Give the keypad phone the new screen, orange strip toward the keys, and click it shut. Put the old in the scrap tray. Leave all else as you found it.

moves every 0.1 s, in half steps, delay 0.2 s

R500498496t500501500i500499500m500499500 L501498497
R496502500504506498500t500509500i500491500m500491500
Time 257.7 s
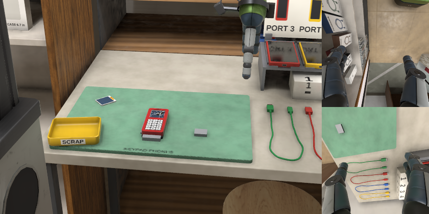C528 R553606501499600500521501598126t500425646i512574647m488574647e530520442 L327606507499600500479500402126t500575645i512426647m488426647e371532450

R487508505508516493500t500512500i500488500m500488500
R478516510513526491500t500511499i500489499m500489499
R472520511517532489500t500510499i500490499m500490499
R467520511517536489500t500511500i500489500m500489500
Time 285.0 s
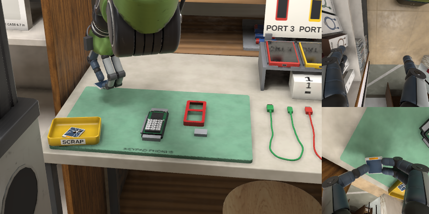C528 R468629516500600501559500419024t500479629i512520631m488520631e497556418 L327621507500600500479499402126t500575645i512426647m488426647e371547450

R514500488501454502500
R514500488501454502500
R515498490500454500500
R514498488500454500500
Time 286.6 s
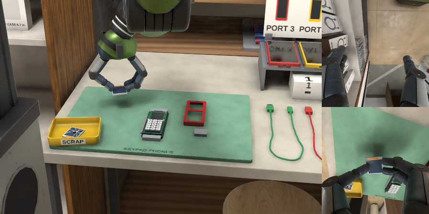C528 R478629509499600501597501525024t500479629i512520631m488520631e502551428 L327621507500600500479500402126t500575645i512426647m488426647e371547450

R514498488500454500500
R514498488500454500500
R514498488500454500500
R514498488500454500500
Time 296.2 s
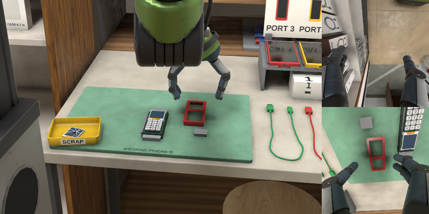C528 R525626497500600499401500514094t500444646i512555647m488555647e507559414 L327621507500600500479499402126t500575645i512426647m488426647e371547450

Rt500497499i500505499m500505499
hold
R502502499t500508500i500491500m500492500
R502506499t500512500i500489500m500489500
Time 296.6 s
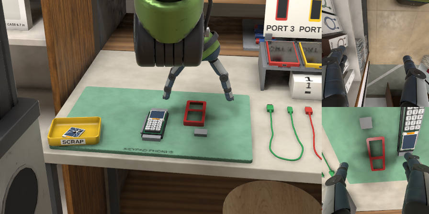C528 R525625497500600499401500514126t500425646i512573647m488573647e507559414 L327621507500600500479500402126t500575645i512426647m488426647e371547450

R499508498t500511499i500489499m500489499
R499510498t500510499i500490499m500490499
R499510498t500511500i500489500m500489500
R499508498t500512500i500488500m500488500
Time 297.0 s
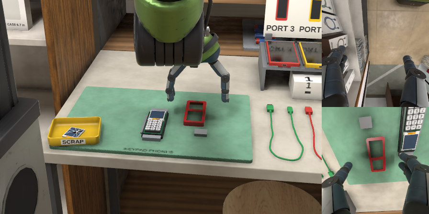C528 R525627497500600499401500514106t500437646i512561647m488561647e507559414 L327621507500600500479499402126t500575645i512426647m488426647e371547450

R498508496500498500500t500512500i500488500m500488500
R499508498t500511500i500488500m500488500
R499510498t500512500i500488500m500488500
R499508498t500503500i500498500m500498500
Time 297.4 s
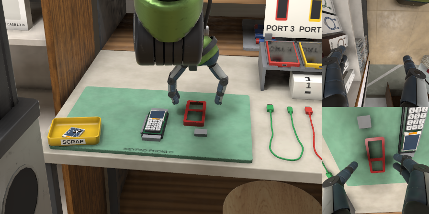C528 R524628497500600499401500514081t500450646i512548647m488549647e507559414 L327621507500600500479499402126t500575645i512426647m488426647e371547450

R499508498t500514498i500489499m500490499
R499510498t500502500i500499500m500499500
R497514499t500514498i500489499m500488499
R499522498t500499500i500500501m500499500
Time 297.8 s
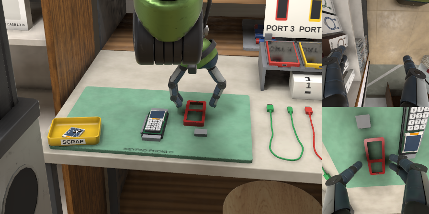C528 R524630497500600499401501513056t500464645i512536646m488537646e506558414 L327621507500600500479500402126t500575645i512426647m488426647e371547450

R499526498
R502524499t500495501i500503500
R502518499
hold
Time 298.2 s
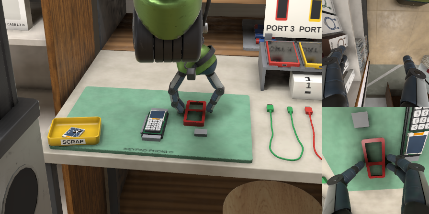C528 R524635497500600499401501513052t500465645i512535647m488534646e506558415 L327621507500600500479500402126t500575645i512426647m488426647e371547450

hold
hold
Rt500505500i500495500m500495500
hold
Rt500505500
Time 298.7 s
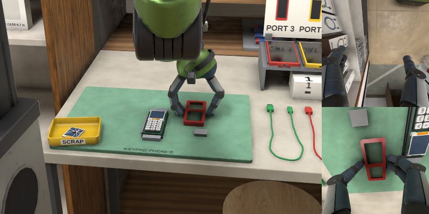C528 R524636498500600499401500513054t500464645i512535646m488535646e506558416 L327621507500600500479500402126t500575645i512426647m488426647e371547450

Rt500505500i500495500m500495500
Rt500501500i500495500
Ri500500501m500500501
R501494497t500506498i500497499m500497499
R501486497t500512497i500494498m500494498
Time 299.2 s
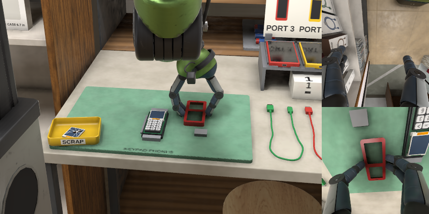C528 R524636498501600499401501513045t500468646i512530647m488530647e506558416 L327621507500600500479500402126t500575645i512426647m488426647e371547450

R503472496t500515497i500491498m500490498
R503458496t500513497i500490498m500490498
R503458496i500489498m500489498
hold
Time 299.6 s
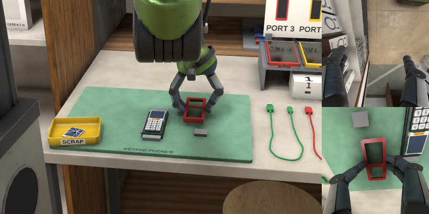C528 R524633497500600499401500513043t500470645i512530646m488530646e506558415 L327621507500600500479499402126t500575645i512426647m488426647e371547450

hold
hold
hold
R481498486
R457498471503500501500
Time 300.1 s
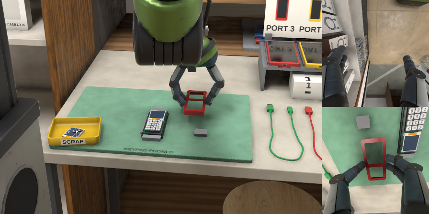C528 R524629497500600499401501513043t500470645i512530646m488530646e506559414 L327621507500600500479499402126t500575645i512426647m488426647e371547450

R432498460
R421498456
R416500455501500502500
R419504456502500504500
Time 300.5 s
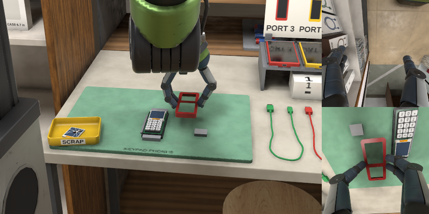C528 R517629494500600500401500513043t500470645i512530646m488530646e504560410 L327621507499600500479499402126t500575645i512426647m488426647e371547450

R438516466
R461526475
R482522487
hold
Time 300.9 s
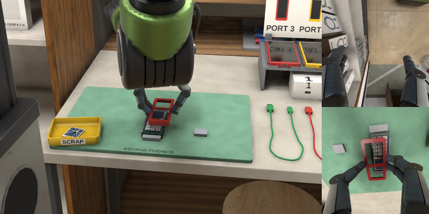C528 R503630486500600501401499513043t500470645i512530646m488530646e501563403 L327621507500600500479500402126t500575645i512426647m488426647e371547450

hold
hold
R502504499
R503510501
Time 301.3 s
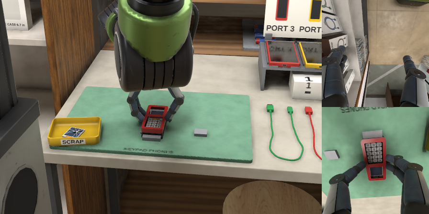C528 R500633485499600501401499513043t500470645i512530646m488530646e501563402 L327621507500600500479499402126t500575645i512426647m488426647e371547450

R503512501
R504512500
R504512498
R502512499
